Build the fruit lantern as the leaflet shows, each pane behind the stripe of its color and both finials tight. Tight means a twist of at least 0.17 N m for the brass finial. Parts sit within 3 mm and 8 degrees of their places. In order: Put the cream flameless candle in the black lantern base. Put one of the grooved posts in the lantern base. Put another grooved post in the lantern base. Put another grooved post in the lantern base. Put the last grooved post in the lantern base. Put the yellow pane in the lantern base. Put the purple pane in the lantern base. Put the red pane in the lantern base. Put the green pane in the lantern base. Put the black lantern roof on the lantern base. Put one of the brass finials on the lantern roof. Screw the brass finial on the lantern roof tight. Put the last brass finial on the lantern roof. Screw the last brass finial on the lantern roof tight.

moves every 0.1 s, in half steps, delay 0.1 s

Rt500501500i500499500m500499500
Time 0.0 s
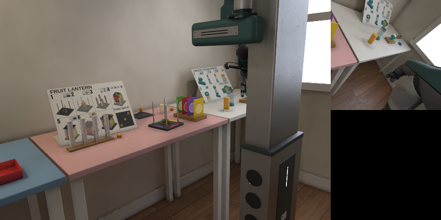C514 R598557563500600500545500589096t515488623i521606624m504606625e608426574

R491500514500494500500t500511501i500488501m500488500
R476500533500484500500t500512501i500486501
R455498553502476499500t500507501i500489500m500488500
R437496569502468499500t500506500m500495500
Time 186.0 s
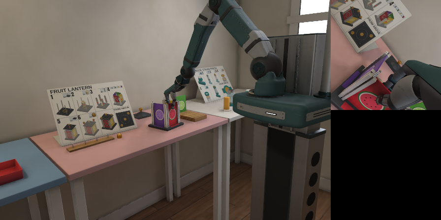C514 R504577588502599511425494566000t515538625i522552626m504553625e559453529

Rt501504499i500497499m500499499
Rt501500500i500499500m500499500
Rt500498500i500502500m500502500
Rt500496500i500507501m500504500
Rt500490499i500512499m500511499
Rt500489499i500516499m500510500
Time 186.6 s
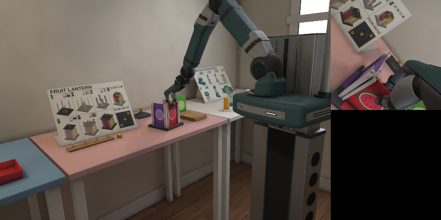C514 R504577588502599511425494566003t515536625i521552626m504555625e559453529

R500500500t500494500i500509498
Rt500499500
hold
Ri500499500
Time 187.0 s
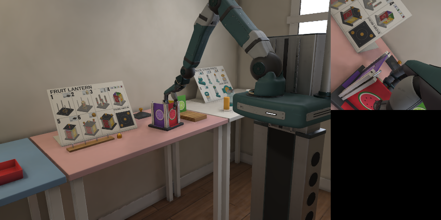C514 R504577588502599511425494566022t515528624i522566625m504565625e559453529

R500486500t500501500
R500464500
R500438500
R502416499
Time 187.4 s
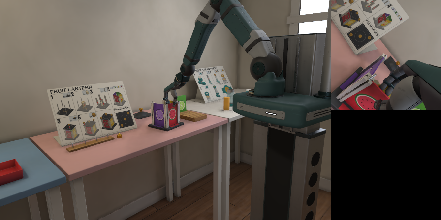C514 R504572588502599511425494566021t515529624i522565625m504565625e561451527

R486418507
R458438524497498499500
R434466539496496497500
R418488547496496497500
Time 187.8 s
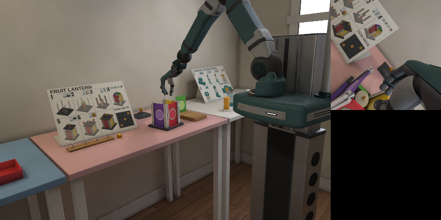C514 R498557591502599511424495565021t515529624i522565625m504565625e565446521

R414498547497496499500
R412502543497496499500
R411504542497496499500
R410504540497498499500
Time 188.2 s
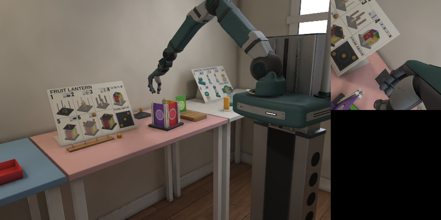C514 R480556601504600508422498563021t515529624i522565625m504565625e556454528

R420502532498498501500
R439502525498498501500
R461500516
hold
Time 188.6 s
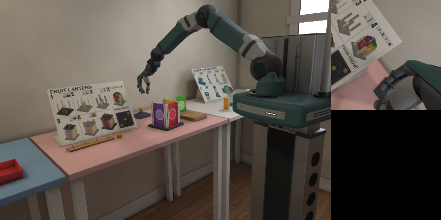C514 R465557608505600505421501562021t515529624i522565625m504565625e545467535

R496500500
hold
hold
B496500497
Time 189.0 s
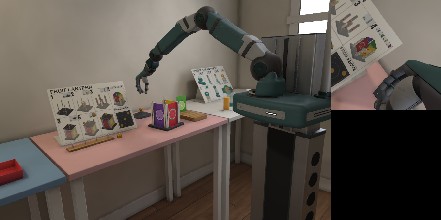C514 R464557608504600505421500562021t515529624i522565625m504565625e545468535

B485500489
B469501478
R507498505 B455501468
B447502463
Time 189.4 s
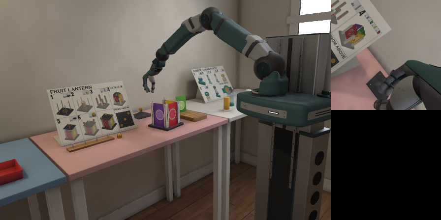C514 R477557619505600505424500566021t515529624i522565625m504565625e552467540

B444502461
B448501463
B457501469
B470500477
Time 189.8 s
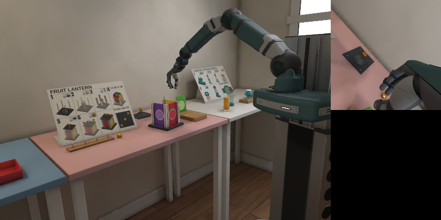C514 R513557643505600505432500573021t515529624i522565625m504565625e578467557

B486500489
R494500497
hold
hold
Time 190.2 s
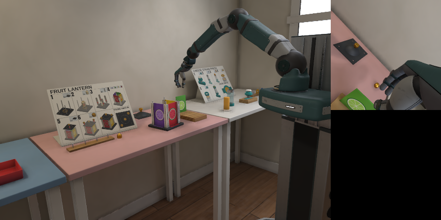C514 R521557648505600505434500575021t515529624i522565625m504565625e587467562

hold
hold
hold
hold
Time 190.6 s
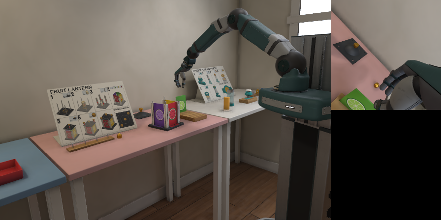C514 R521557649505600505434500575021t515529624i522565625m504565625e587467562

hold
R497538504
R493578508
R495600507
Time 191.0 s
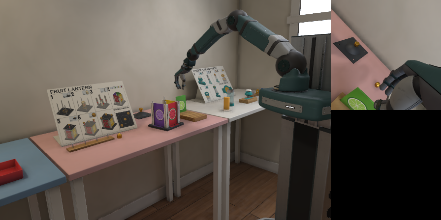C514 R521562649505600504434500576021t515529624i522565625m504565625e586469563

R499594503
R502562499
R500528500
R500510500
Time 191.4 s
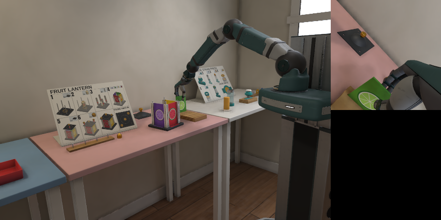C514 R521578650505600504434500576021t515529624i522565625m504565625e583478568

R500506500
hold
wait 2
Rt500505500i500495500m500495500
hold
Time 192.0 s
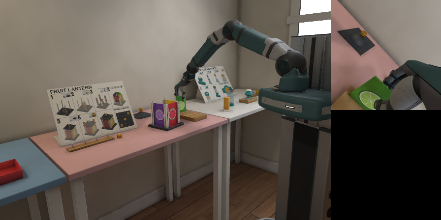C514 R520579650505600505434500576021t515529624i522565625m504565625e583479568

Rt500505500i500495500m500495500
Rt500504500i500495500m500495500
Rt500504500i500495500m500495500
Rt500504500i500495500m500495500
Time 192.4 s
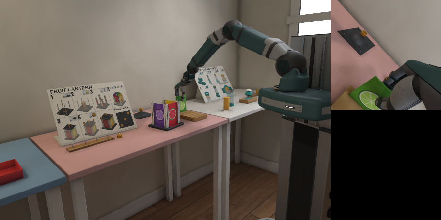C514 R520579650505600505434500576009t515534624i522559626m504559625e583479568

Rt500504500i500494500m500495500
Rt500504500i500495500m500495500
R500494500t500501500i499498500m500499500
R500486500t500505498i499497498m500499499
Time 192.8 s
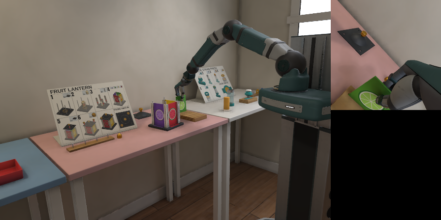C514 R520579650505600505434500576001t515538625i522553626m504553626e583479568

R499462498t501508497i499496498m500499498
R501430497i500497498
R502406499t501508498i500495499m500496499
R503398501t500507498
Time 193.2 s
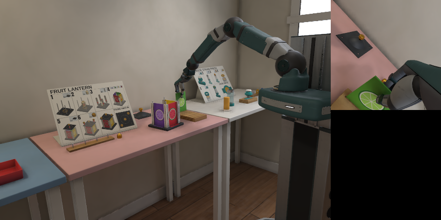C514 R520571650505600505434500576000t515539624i521553625m504554625e584475566

R501398502i499494498
R498396501
R491400491500498500500
R480410474500494500500
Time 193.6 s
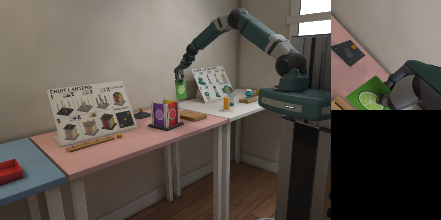C514 R521549650505600505434500576000t515539624i521552626m503552626e588466561

R466436452500490500500
R452470430500488500500
R445492416501486502500
R444498410501484502500
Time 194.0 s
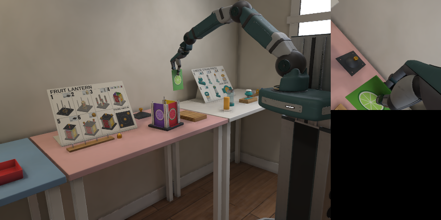C514 R514535641504600506430499571000t515539624i521552626m503552626e588460554

R449500407501484502500
R453502405500482500500
R455502404500482500500
R457502400501484502500
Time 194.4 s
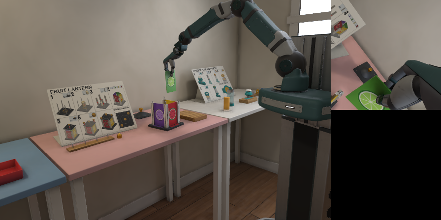C514 R503535622503600507422498562000t515539624i521552626m503552626e587454545

R461500399501484502500
R464500399501482502500
R465502399501482502500
R469502397499482503500
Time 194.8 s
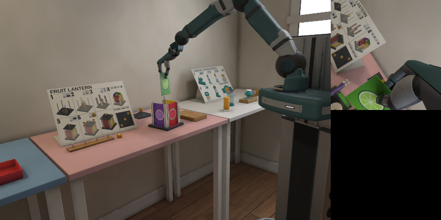C514 R494536598500600509413496550000t515539624i521552626m503552626e587449534

R475500405499484503500
R484500425498488501500
R490500451500492500500
hold
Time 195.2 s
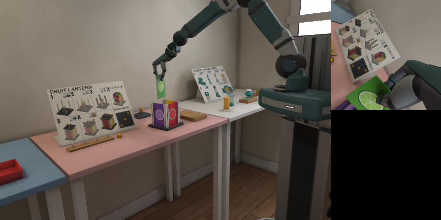C514 R490536582498600509409495541000t515539624i521552626m503552626e588447529

R496500493
hold
hold
hold
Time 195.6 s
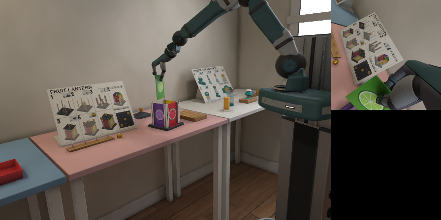C514 R489536579498600509408495540000t515539624i521552626m503552626e588447528

B501500499
B507500490
B520500474
R498502501 B533499457
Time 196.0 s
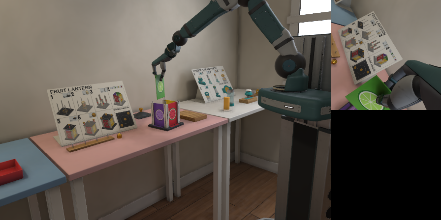C514 R490536582498600509409494542000t515539624i521552626m503552626e587447529

B543498444
B549497437
R502498504 B550497436
B545498442
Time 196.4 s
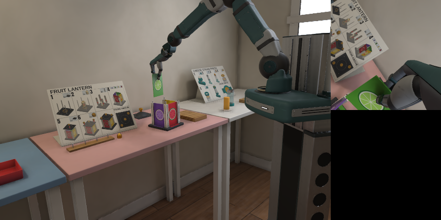C514 R485536602500600509418495557000t515539624i521552626m503552626e574447532

B537498453
R502498499t499507498i500496499m501497498 B525499468
B511500487
R503498496
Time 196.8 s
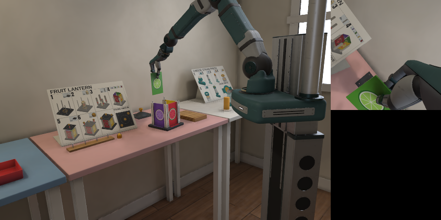C514 R483536617501600509425495566000t515538624i521553626m504552626e562447538

hold
hold
hold
hold
